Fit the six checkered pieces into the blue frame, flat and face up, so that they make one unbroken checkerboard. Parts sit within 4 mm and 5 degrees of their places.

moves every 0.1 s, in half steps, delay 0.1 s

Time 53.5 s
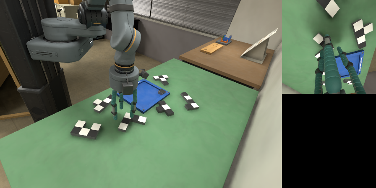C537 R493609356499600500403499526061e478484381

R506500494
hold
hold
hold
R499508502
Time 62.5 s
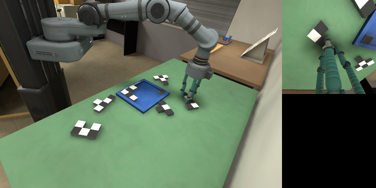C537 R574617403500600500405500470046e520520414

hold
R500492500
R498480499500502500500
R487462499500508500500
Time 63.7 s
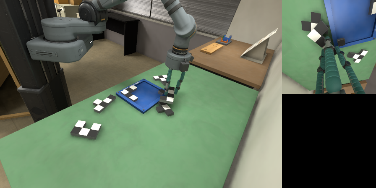C537 R541606398501600500407501536045e498492417

R410510490501552503500
R437514492500536504500
R465516495498522503500
R487512499
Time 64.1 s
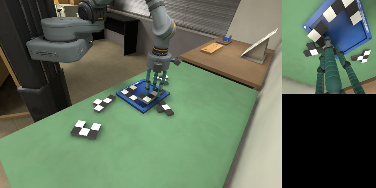C537 R524608396501600500423500564045e491489417

R496506500
R501502498500500500500
hold
hold
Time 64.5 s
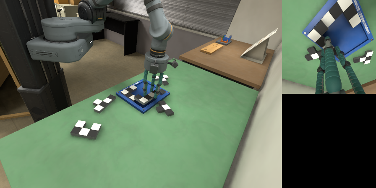C537 R523609395500600500425500566045e492490416

hold
hold
R498502499
R498506499
R500508500
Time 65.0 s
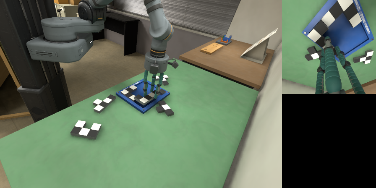C537 R523610395500600500425500566045e492490416

R500508500
R500508500
R500508500
R500508500
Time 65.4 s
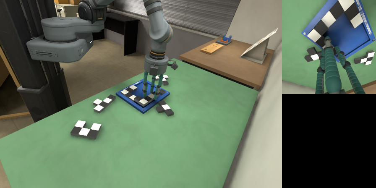C537 R523612395500600500425500566045e492491416

R500508500
R501508498
R499508497
R498508499
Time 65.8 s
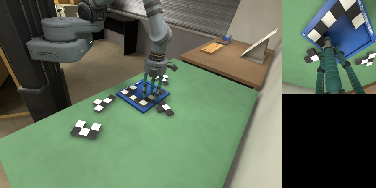C537 R523613395500600500425500566045e493492415

R498508499500498500515
R500504500500498500509
R501500498500500500500
hold
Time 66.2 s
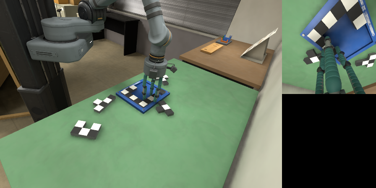C537 R523615395500600500425500566053e493493415

hold
hold
R500492500
R497480501
R491462499500494500500
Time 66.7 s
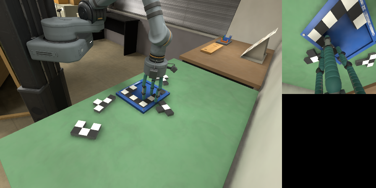C537 R523613395500600500425500566055e493492415

R480450495500486500540
R451458489500468500540
R423474481500450500540
R398488475502434501540
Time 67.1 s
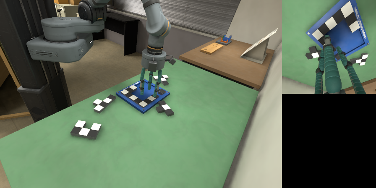C537 R516605393501600499414501552063e484483415

R384498471501422503537
R378502470499418502500
R378504470499418502500e439482470
R381510472501422503500e443490463
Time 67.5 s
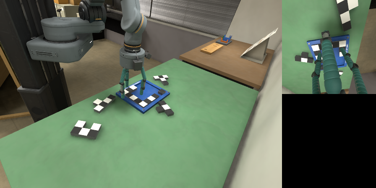C537 R491604386502600500400502497098e471478409

R389518474501426503500e447500456
R413526477500442504500e462510458
R439528484500460504500
R469522493501480503500
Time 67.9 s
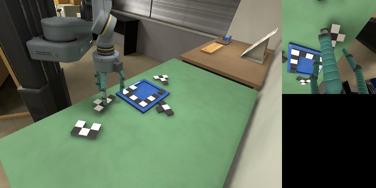C537 R470608381501600500413501450104e462479400

R488512497499494502500
hold
R500502500
hold
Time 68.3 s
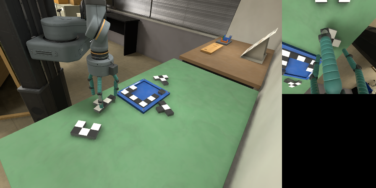C537 R467610380500600500416500445104e461480399

hold
R500510500
R500520500500498500500
R498524499
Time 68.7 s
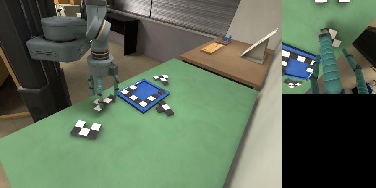C537 R468612380500600500416500445104e462482397

R498524499
R500520500
R502514501500500500479
R500508500
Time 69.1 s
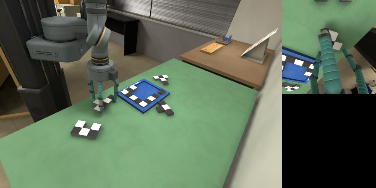C537 R468616380500600500417500444104e463485394

R500504500
hold
hold
hold
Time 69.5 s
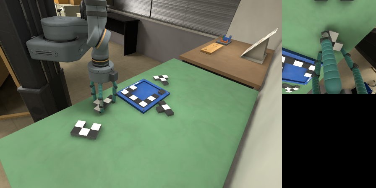C537 R468617380500600500417500444089e463485394

hold
R500500500500500500494
hold
hold
R500492500
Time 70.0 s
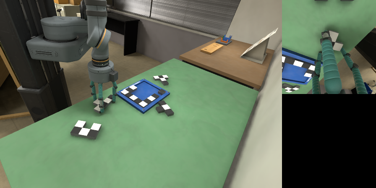C537 R468617380500600500417500444088e463485394

R502482501500498500500
R509466505500488500500
R522452511500472500500
R541460521500444500500
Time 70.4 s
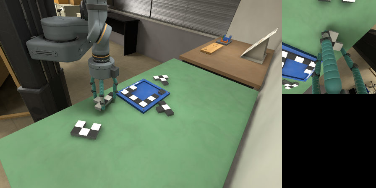C537 R470610381500600500423500436088e463480399

R560476528502420501500
R574490532502404501500
R580496535501396498500
R580500537501394498500
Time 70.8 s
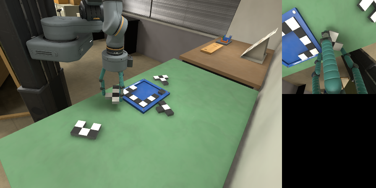C537 R484607388499600500481500402088e472478408

R579500536501394498500
R580500537501394498500
R580500537501394498500
R580500535501394498500
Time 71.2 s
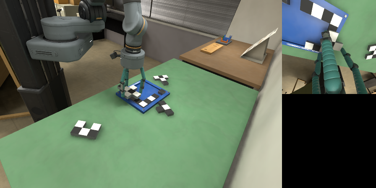C537 R501607397499600500558501419088e482480414

R580500535502396497500
R580500535502394497500
R580500535501396498500e539516524
R573506533501404498500e536520522
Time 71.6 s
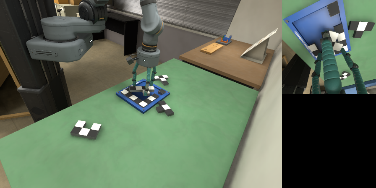C537 R518607404499600500599501484088e491483420

R564510530501416498500
R542512519501442498500
R525512508500466496500
R510510504500486496500
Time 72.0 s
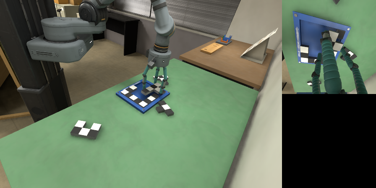C537 R528610409500600500595500530088e497486422

R502506501
hold
hold
hold
R498502499
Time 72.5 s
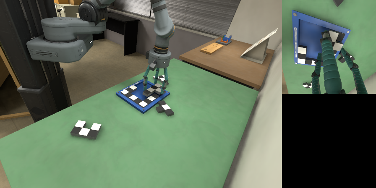C537 R529610410500600500595500532088e498487422

R498504499499500502500
R500508500
R500510500
R500510500
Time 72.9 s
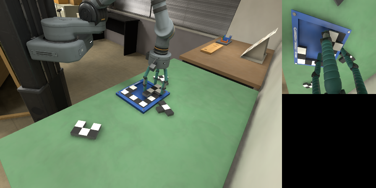C537 R529612409500600499595501532088e499488422

R500510500
R500510500
R501510498
R501510498
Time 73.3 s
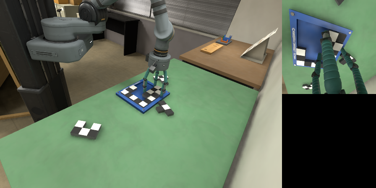C537 R529614409500600499595501532088e500490421

R503508499
R502506501500500500514
R500502500500500500509
hold
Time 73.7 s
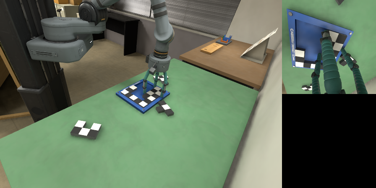C537 R529616409500600500595500532097e501491421

hold
R500500500
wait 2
R500492500
R498478499
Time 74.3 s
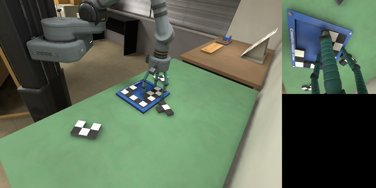C537 R529615409500600500595501532097e500490421

R493458493500504500500
R483446485500512500464
R464454464500530500500
R441472440500548500500
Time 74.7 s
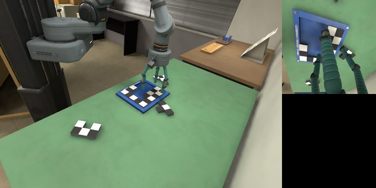C537 R525605405500600499598500521091e494483420

R423488420502562501500
R412496411502570501500
R408500409501574503500
R408500409499574502500
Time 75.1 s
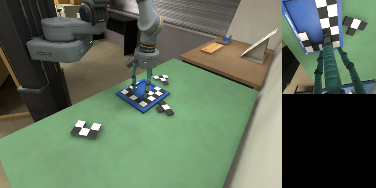C537 R507603387500600500596500471061e483479407

R408502409499574502500
R409500407499574502500e449504441
R409500407499574502500
R407500408499574502500
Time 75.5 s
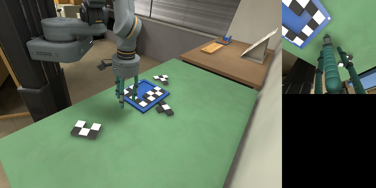C537 R488604366500600500565500424061e472479394

R408500406499574502500
R409502407499574502500
R412508411499572502500
R416516416500566500500
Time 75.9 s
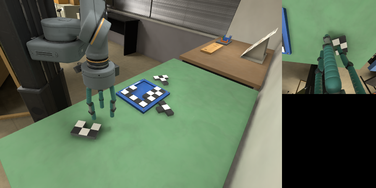C537 R468604346500600500515500401061e461482379

R435522434500552500500
R456524454499536502500
R479518478497518501500
R494510494497506501500
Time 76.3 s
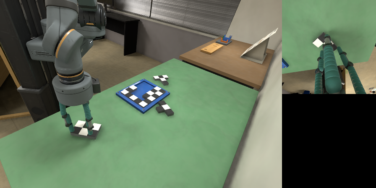C537 R458609335500600501486501401061e455486369

R500502500
hold
hold
hold
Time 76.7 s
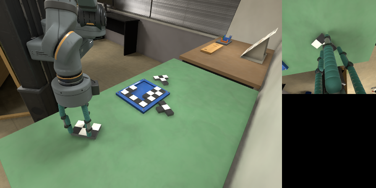C537 R458609335500600500485500401061e455487369

R500510500
R499520502500498500500
R499526502
R500526500
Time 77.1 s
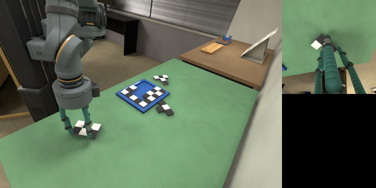C537 R458613335500600500486500401061e455489367

R500520500
R500512500500500500479
R500508500
hold
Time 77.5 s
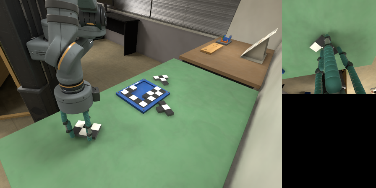C537 R458616335500600500486500401054e455491365

hold
R500500500
hold
R500500500500500500493
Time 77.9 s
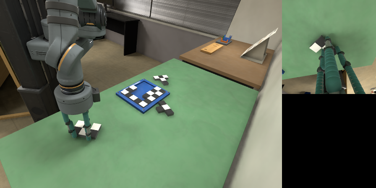C537 R458616335500600500486500401046e455491365

hold
R500492500
R501482503500498500500
R509464512500490500500
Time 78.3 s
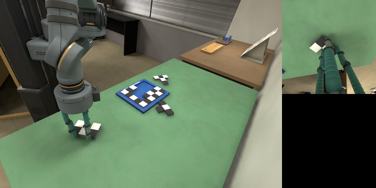C537 R458615336500600500487500401046e455490366

R520452529500478500500
R541458556500456500500
R560474582500438500500
R571490598502426501500
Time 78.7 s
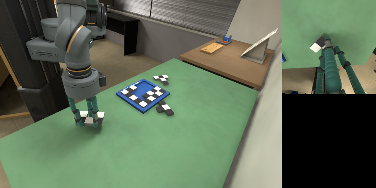C537 R466606347500600499517499402046e460482378

R576498603502420501500
R577500604500416500500
R576500605500418500500e547490576
R576500605503418499500e545498577
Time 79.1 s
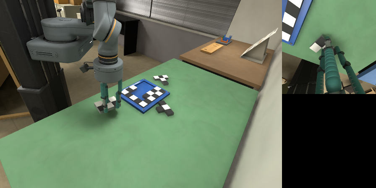C537 R482606369500600499571500430046e470479394

R576500605503418499500e545496572
R576500603501418498500
R577500604501418498500
R576498605503418499500
